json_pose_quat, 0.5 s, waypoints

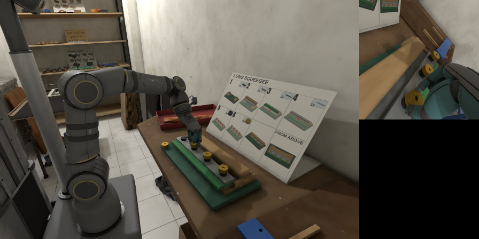R 407 45 924, 1 1 -100, 19 -98 0, 11, tips 10 22 104, 13 55 105, 6 37 53. Base. Camera 204 -505 1280, 25 88 -40, 96 -29 -5
{"arm": {"position": [0.407, 0.045, 0.924], "rotation": [0.002, -0.995, -0.095, -0.003], "gripper": 0.011, "thumb": [0.010, 0.022, 0.104], "index": [0.013, 0.055, 0.105], "middle": [0.006, 0.037, 0.053]}, "base": [0.000, 0.000, 0.000]}

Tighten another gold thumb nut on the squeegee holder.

{"arm": {"position": [0.407, 0.046, 0.924], "rotation": [0.002, -0.998, 0.064, -0.001], "gripper": 0.000, "thumb": [0.019, 0.048, 0.094], "index": [0.018, 0.027, 0.093]}}
